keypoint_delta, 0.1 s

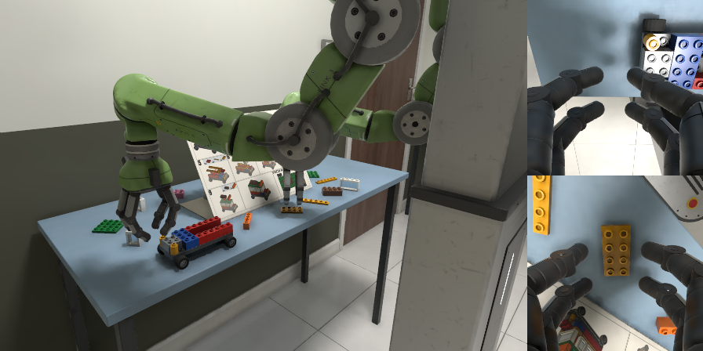R 85 364 922, 0 100 0, -4 0 -100, 45, tips 19 -31 147, 18 31 147, -18 31 147, -18 -31 147. L -226 312 610, -1 100 0, 74 1 67, 20, tips 19 17 146, 18 -18 146, -18 -18 147, -18 18 147. Base. Camera 413, 0 31 95, 100 0 0

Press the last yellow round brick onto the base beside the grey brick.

R500500500500500495500500504t500500500i500500500m500500500r500500500 L536506501498499496508499506t500495500i500504500m500505500r500495500 B500500500
